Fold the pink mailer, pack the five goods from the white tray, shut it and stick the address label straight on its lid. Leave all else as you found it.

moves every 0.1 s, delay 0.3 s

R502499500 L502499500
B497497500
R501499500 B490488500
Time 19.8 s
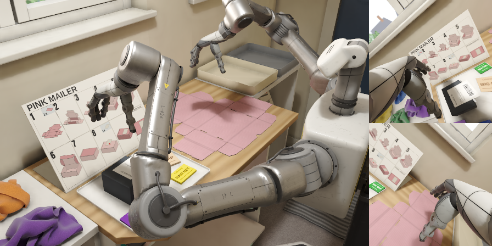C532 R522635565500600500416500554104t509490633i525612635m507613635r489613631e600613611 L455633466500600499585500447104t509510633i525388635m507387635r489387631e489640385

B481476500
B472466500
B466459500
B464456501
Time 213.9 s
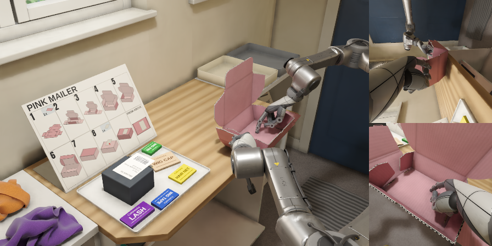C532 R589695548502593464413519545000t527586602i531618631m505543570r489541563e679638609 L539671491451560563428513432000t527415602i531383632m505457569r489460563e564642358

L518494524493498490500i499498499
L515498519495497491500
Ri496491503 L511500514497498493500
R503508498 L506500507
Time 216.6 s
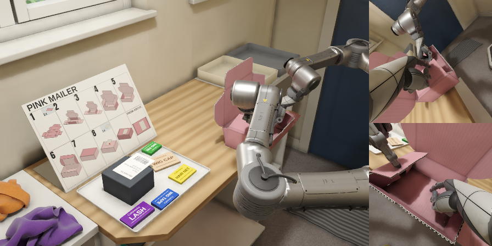C532 R590695548502593464413519545000t527586602i531619631m505543570r489541563e679638609 L558673516485598516440504420000t527415602i531378630m505457569r489460563e544641404

Li500503501
Li500503501
Li500504501
Ri495490503 Li500502501
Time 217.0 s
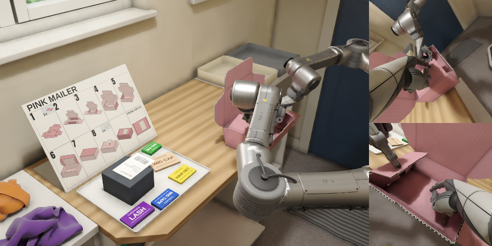C532 R590695548502593464413519545000t527586602i531619631m505543570r489541563e679638609 L558673516485598516440504420000t527415602i531378630m505457569r489460563e544641404

Lt498506508i499503501m500501504r500500501
Lt493528526i497504503m500501523r500503515
Lt487558533i495506504m500473556r499491548
Lt485580521i495509504m501438559r498450564
Lt490559506i496506502r500433547
Lt494537496m501464508r500442516
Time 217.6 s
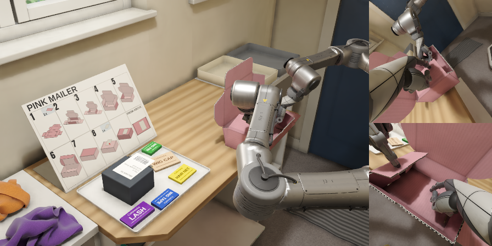C532 R590695548502593464413519545000t527586602i531619631m505543570r489541563e679638609 L558673515485598516440504420000t522432621i530381632m505460585r489463574e544641404

Lm501482500r500472500
Lt499508498m500489500r500488498
hold
L500501500500499500500t500497500i500506501m500503500r500501500
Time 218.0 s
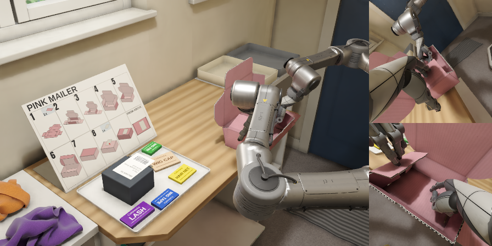C532 R590695548502593464413519545000t527586602i531619631m505543570r489541563e679638609 L558673515485598516440504420098t509506634i525387634m506396635r488394633e544641404

L501503502503499496500t501493501i500509501m500508500r500506500
L501506503506500492500t501491500i500512501m500511500r500509500
L501508502508500490500t502490500i500511500m500511500r500510500
L501509502508500490500t502490500i500512500m500510500r500510500
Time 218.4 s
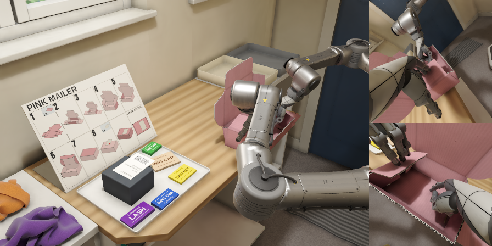C532 R590695548502593464413519545000t527586602i531619631m505543570r489541563e679638609 L558673516486598517441505420101t509507634i525390635m506390635r488389631e544642403

L501510503508500490500t502490500i500512500m500510500r500510500
L502510503508500490500t501495500i500507501m500505500r500510500e502519492
L501509503508500490500t501495500i500507501m500505500r500505500
L500509502508501490500t500501500i500502500m501500500r500504500
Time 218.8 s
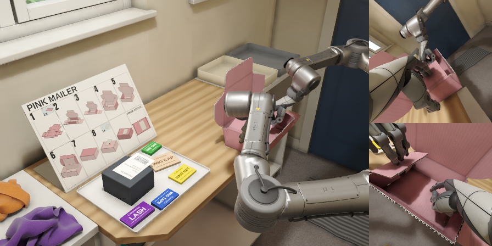C532 R590695548502593464413519545000t527586602i531619631m505543570r489541563e679638609 L559676517500596528443523421075t511495634i525402635m506404635r489402631e545651399

L501509503509501491500t500490500i500507500m500503500
R503509499 L501509503509501491500t501477497i499514499m500507499
L502508503507501492500t503466493i499520498m499511498
L502508503506501494500t499507500i500502500m500499500
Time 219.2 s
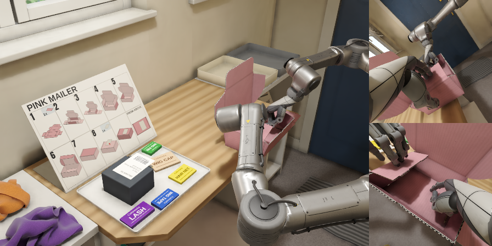C532 R590695548502593464413519545000t527586602i531619631m505543570r489541563e679638609 L560679519515590541447542426065t512490634i525407635m507409635r489410631e546660396

L501507502504500496500m500495501
Ri495489503 L501506502502500497500t496523503i500496501
Lt499508501
L502503502500500500500t500501500
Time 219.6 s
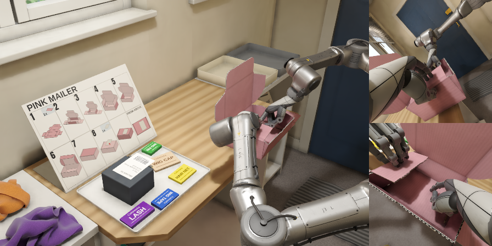C532 R590695548502593464412519545000t527586602i531619631m505543570r489541563e679638609 L560681520525583551452556433044t515475633i525414635m506415635r489411631e548668395

R503508498
Ri495489504
Lt500498500i500501500m500501501r500502500
L501501501497501502500t501495500i500505499m500505500r500505500
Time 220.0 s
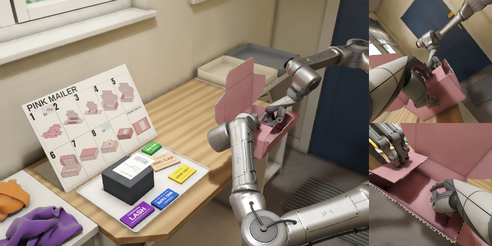C532 R589695548502593464412519545000t527586602i531619631m505543570r489541563e679638609 L561681520527581552453558434060t512488634i525411636m506412635r489411631e548670395

L502501501495501503500i500508499r500505500
L502502501494500504500t501496500i500510500r500505500
L503504501494500505500t501496500i500505500m500504500r500505500
L503504501493501506500i500505500m500504500r500504500e496486507
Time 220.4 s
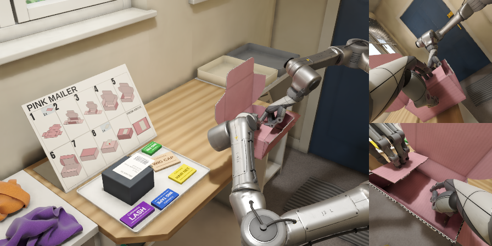C532 R590695548502593464413519545000t527586602i531619631m505543570r489541563e679638609 L561681521526583550452556432054t513483634i525413635m506413635r489415631e548668396

L503505502493501505500t501497500i500505499m500504500
L503506502493500505500i500502500m501500500
Ri496489503 L503507501493500505500t500495500i500503500m500501501
L502508501493501505500t500496499
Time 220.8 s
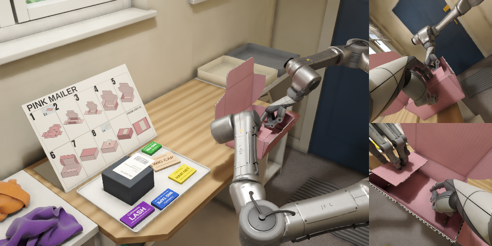C532 R590695548502593464413519545000t527586602i531619631m505543570r489541563e679638609 L561681521520588542448546428046t514479634i524416635m506416634r489420631e546662398

L502510502492501506500t500497499m500501500
Ri496488504 L500501500501500499500t500496499i501506500m501503500
Lt500496500i500507500
L500502500t500495500i500507500m500503500
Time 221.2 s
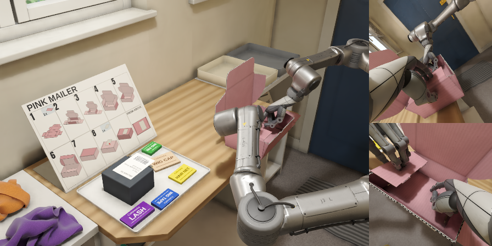C532 R590695547502593464413519545000t527586602i531619631m505543570r489541563e679638609 L561681521515592537446538425043t515475633i524415635m506416635r489420631e545658400

L501501501499500501500t499498500m500503500r500503500
Lt500498500i500506499
Lt500497500i500506499m500503500r500503500
R503505499 Lt500497499r500502500
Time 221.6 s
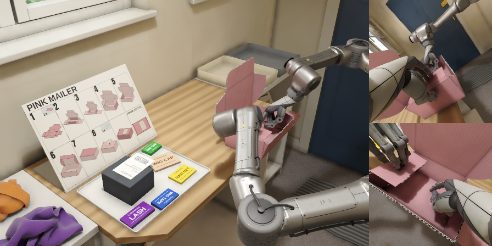C532 R590695548502593464413519545000t527586602i531619631m505543570r489541563e679638609 L561681521518590540447543427039t515473633i524417636m507418635r489421631e546660399

R503498499499500496500
R503487499499500498500i495488503 Lt500496499i500506499
R502475500499500500500i497491502 Lt500497500m500503500
R501465503497501504500i502506498 L501502499t500497500
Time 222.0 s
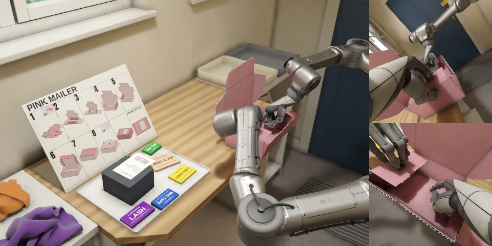C532 R590694548503593464413520545000t527586602i530615633m505543570r489541563e679638609 L561681521518590540447543427038t515473633i525418635m507418635r489424631e546660399

R501459506495503507500i504511497 Lt500497500
R503461509492505510500i504510497 Lt500497499
R505467513491505511500 Lt500497499
R510478518490505511500 Lt500498500i500505500
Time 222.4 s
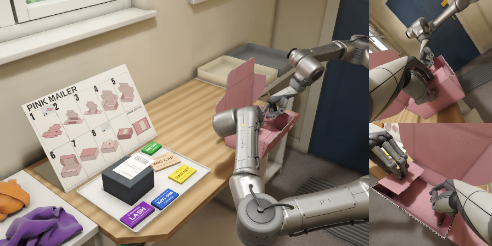C532 R590681549496592460413517546000t527586602i529614633m505543570r489541563e684633609 L561681521518590540447543427038t515473634i525419635m507418635r489425631e546660399

R515489523490506512500 Lt500498500i500504500
R519496525490506512500 Lt500498500
R519499526491506512500e552504498 Lt500499500
R519501526490505512500 Lt499500500i500503500m500502500
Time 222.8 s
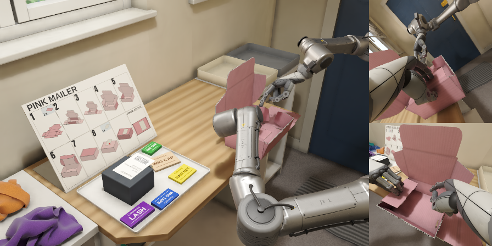C532 R593670556478583449415509551000t527586602i531618631m505543570r489541563e702633611 L561680521518590540447543427038t515473634i525419635m507419636r489425631e546660399

R519504526490505512500 Lt499501500i500502500
R515511524489504511500 Lm500501500
R509519522488502511500 Lt500502500
R503526521487501510500 Li500501500
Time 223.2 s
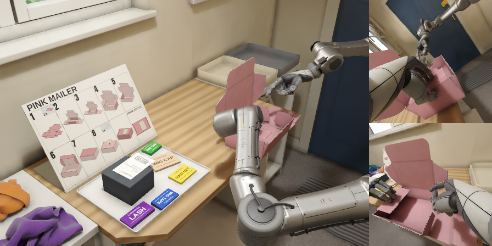C532 R600670567460570441418502557000t527586602i531618631m505543570r489541563e724635609 L561680521518590540447543427038t515473634i525419636m507419636r489425631e546660399

R499532519487501510500
R494532514488501510500 Lt500502501i500502500m500502500r500496500
R490530507489501508500 Lm500503500
R503492496503500497500 L500499499500500500500i500503500
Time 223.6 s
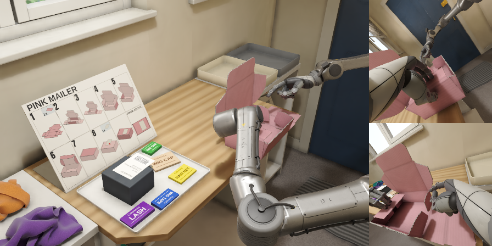C532 R601679576450552431419500558000t527586602i531618631m505543570r489541563e733648608 L561680521518590540447543427040t514475634i525419636m507419636r489425631e546660399

Lt500501500m500503500
hold
Lm500502499
hold
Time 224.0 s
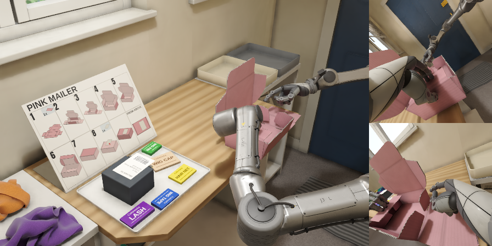C532 R601680577449550430419500559000t527586602i531618631m505543570r489541563e733650608 L561680521518590540447543427040t514477635i525421636m507421636r489421631e546660399

hold
Lm499501500
Rt500499502i500501500
Rt496486516i499506497m500501507r500500503 Li500502499
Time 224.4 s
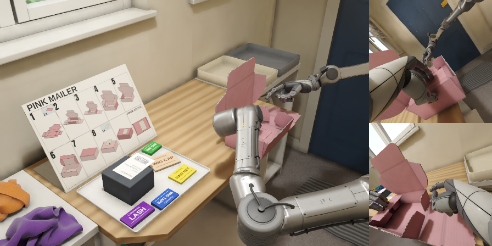C532 R601680577450550430419501559000t527586602i531618631m505543570r489541563e733650608 L561680521518590540447543427040t514478635i525421636m506422635r489421631e546660399

Rt489453534i497514491m500514533r499502524
Rt482401524i495518486m500548550r498529552
Rt483397497i495516485m501591532r498578549
Rt490429480i497510489r500592519 Lm501500500
Rt496467482m501542493r502563494
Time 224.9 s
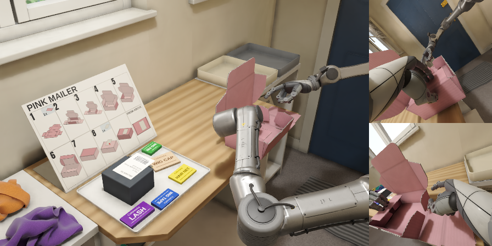C532 R601680577450550430419501559045t516534636i528632622m505559607r488544593e733650608 L561680521518590540447543427040t514478635i525422635m506422635r489421631e546660399

Rm500517492r502525490
Rt500495495i500501500r501512493
Rm500505497r500508495 L501501499
Lm500500501
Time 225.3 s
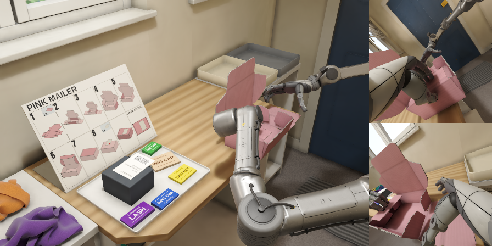C532 R601680577450550430419501559104t506462616i525642611m506640614r489637613e733650608 L561680521518590540447543427040t514478635i525422635m507422635r489421631e546660399

Li499501501
Rt500503503i497495506m500489505r500496502
Rt501512510i494486515m498452509r498466513
Rt502520514i493479518m499420490r498422501
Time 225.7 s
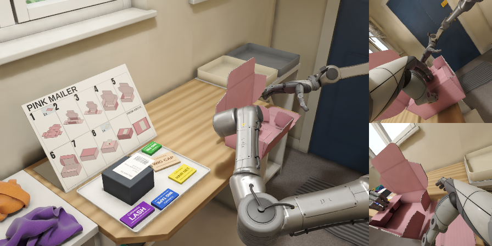C532 R601680577450550430419501559104t506461615i525643612m506643612r489643608e733650608 L561680521518590540447543427040t514478635i525422635m507421635r489421631e546660399

Rt503522513i495474516m501425466r500413467
Rt502517508i497482509m502459465r502444455
Rm501487480 Lm500500499
Rm500498493r501497489 Li500500499
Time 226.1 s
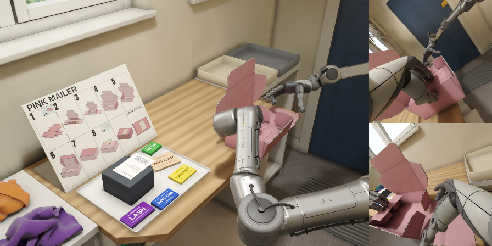C532 R601680577450550430419501559094t508481630i518621631m505561603r487562607e733650608 L561680521518590540447543427040t514478635i524422636m507421636r489421631e546660399

Rm500498495r501499493
R500499499499500501500
R499499498498500502500 Li501501500
R497499498496500503500 Lm500500501
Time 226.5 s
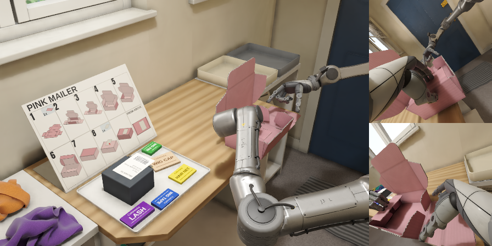C532 R601680577450550430419501559074t509490633i516612634m506547581r489544573e733650608 L561680521518590540447543427040t514478635i524421635m507421635r489421631e546660399

R495497497493501504500
R494497496491501505500
R492497495490501506500
R490496495488501506500
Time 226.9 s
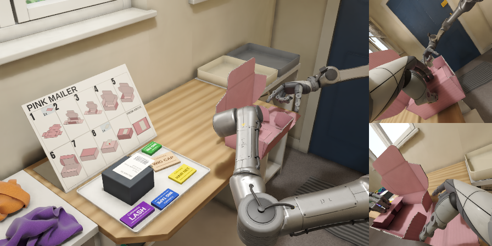C532 R600679576447544427419501559073t509490633i516612634m506547580r489543571e733655608 L561680521518590540447543427040t514478635i525421635m507421635r489421631e546660399

R489496494488502506500
R488498493488502507500
R487499490488501507500 Li499501500
R487500488488500506500
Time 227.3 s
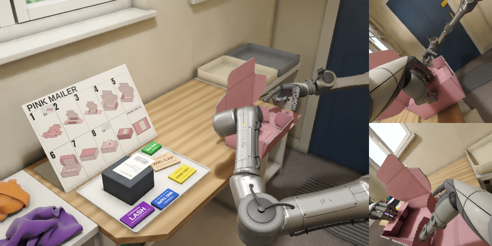C532 R596677574443527422420505560073t509490633i516612634m506547580r489543571e730668607 L561680521518590540447543427040t514478635i525421635m507421635r489421631e546660399

R488501487491500504500
R490501488494501503500e486521495
R492501490
R495501493 Lm499500500
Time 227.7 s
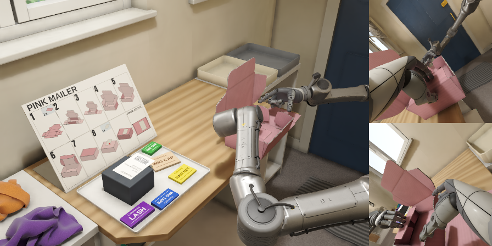C532 R590677569442509419420508559073t509490633i516612634m506547580r489543571e725682604 L561680521518590540447543427040t514478635i525421635m507421635r489421631e546660399

hold
hold
hold
hold
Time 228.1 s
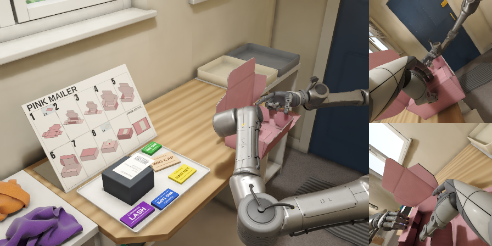C532 R587678566441506420420508560073t509490633i516612634m506547580r489543571e722685604 L561680521518590540447543427040t514478635i524421635m506421635r489421631e546660399

R500499499 Lm501500500
R500499498 Li501501500
hold
R500499499
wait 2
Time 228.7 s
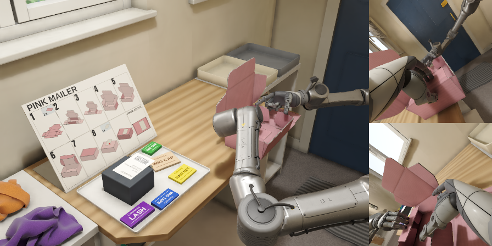C532 R587678566441506420420508560073t509490633i516612634m506547580r489543571e722685604 L561680521518590540447543427040t514478635i525421635m507421635r489421631e546660399

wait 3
Li500501501
R502500500
R503501500
R502502500 Li500501500
R501502499
R501501499
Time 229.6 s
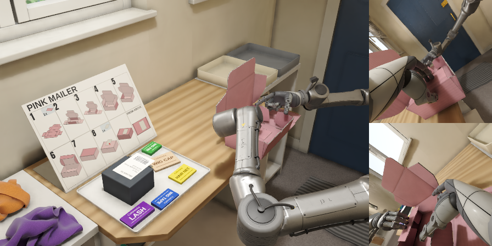C532 R588678566441506420420508560073t509490633i516612634m506547580r489543571e722685604 L561680521518590540448543427040t514478635i525421636m507421635r489421631e546660399

R501501500 Li500500499
hold
R500501499
R500502499
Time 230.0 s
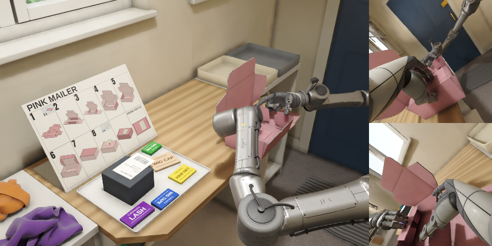C532 R588679567441506420420508560073t509490633i516612634m506547580r489543571e723686603 L561680521518590540448543427040t514478635i525421636m507421635r489421631e546660399

Li500501500
R500498499 L501499499500500500500
hold
R501499499
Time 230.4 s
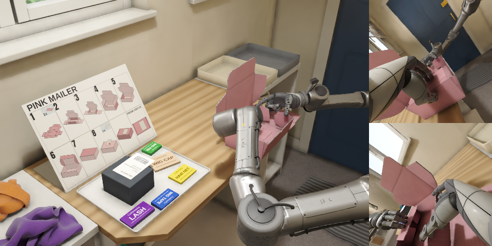C532 R588679567441506420420508560073t509490633i517612634m506547580r489543571e723687603 L561680521518590540447543427040t514478635i525421635m507421635r489421631e546660399

hold
hold
Ri499499500
Ri499498500
Ri499497501
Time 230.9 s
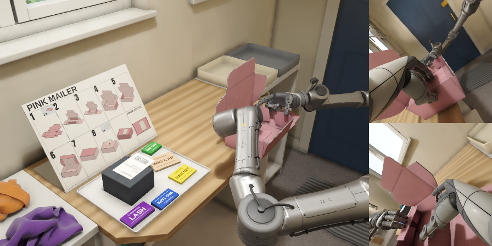C532 R588679567441506420420508560073t509490633i517612634m506547580r489543571e723686603 L561680521518590540448543427040t514478635i525421635m507421635r489421631e546660399

Ri499496501
Ri499495501
Ri500495501
Ri500496501
Ri500496501
hold
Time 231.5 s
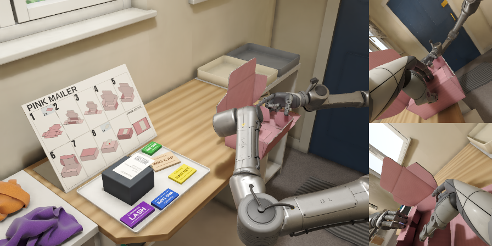C532 R588679567441506420420508560071t509490633i516607635m506547580r489543571e723687603 L561680521518590540448543427040t514478635i525422635m507421635r489421631e546660399

Ri500497501
Li500500501
hold
Li500499500
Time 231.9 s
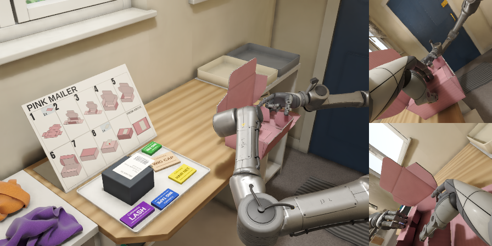C532 R588679567441506420420508560069t509490633i517603636m506547580r489543571e723686603 L561680521518590540448543427040t514478635i525422635m507421635r489421631e546660399

hold
Ri499500500 L500500500
hold
Ri500501500
Ri500501499
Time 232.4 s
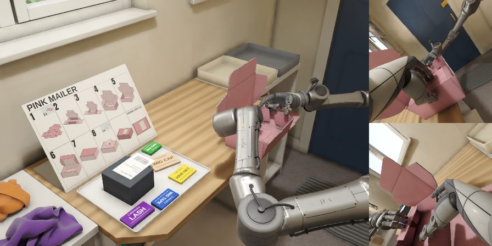C532 R588679566441506420420508560068t509490633i516603637m506547580r489543571e723686603 L561680521518590540448543427041t514478635i525421635m507421635r489421631e546660399

Ri500501499
Ri500502499 Li500501500
hold
hold
Ri499500500 Lm499501500
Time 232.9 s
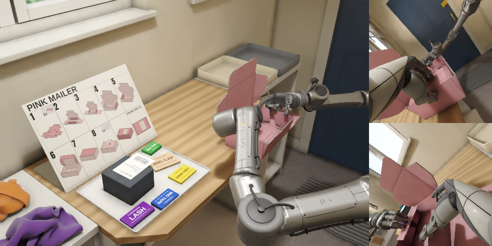C532 R588679566441506420420508560069t509490633i517604636m506547580r489543571e723686603 L561680521518590540447543427041t514478635i525421635m507421635r489421631e546660399

Ri499499500
hold
Ri500498501
hold
Ri500498501
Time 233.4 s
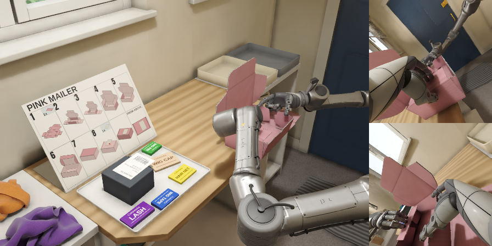C532 R588679566441506420420508560069t509490633i516604636m506547580r489543571e723686603 L561680521518590540447543427040t514478635i525421636m506421635r489421631e546660399

Lm501500500
Ri500499500
L501500499
Ri500501499
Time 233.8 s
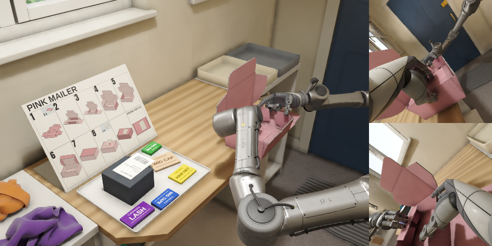C532 R588679567441506420420508560069t509490633i517603637m506547580r489543571e723687603 L561680521518590540447543427040t514478635i525421636m506421635r489421631e546660399

Ri499502499
hold
hold
hold
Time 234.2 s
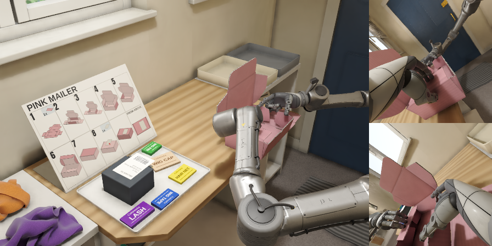C532 R588679566441506420420508560068t509490633i517602636m506547580r489543571e723686603 L561680521518590540448543427040t514478635i525421636m507421635r489421631e546660399

hold
Ri500500501
Ri500499500
Ri500498500 Li500501499
Ri500499500 Lm499500500
Ri500501500
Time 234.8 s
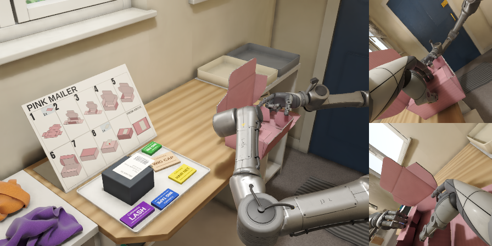C532 R588679567441506420420508560069t509490633i516604636m506547580r489543571e723686603 L561680521518590540448543427040t514478635i525421636m507421635r489421631e546660399

hold
hold
Li500500501
hold
Lm501500500
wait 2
Li501500500
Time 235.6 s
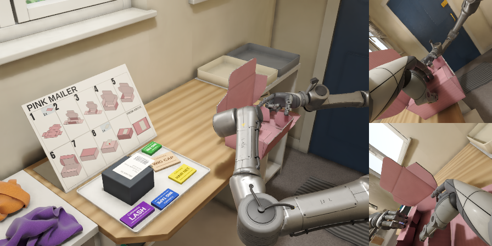C532 R588679566441506420420508560069t509490633i517603636m506547580r489543571e723686603 L561680521518590540448543427040t514478635i525422635m507421635r489421631e546660399

Rt500503501i499497501
R500500499t501507501i499497500
R501501499501499501500t502510501i500495499
R501501499t502510500i500494499
R501502500500500500500t502509500i500493499
Rt501509500i499492500 Li499500500
R501502499t502510500i499490500
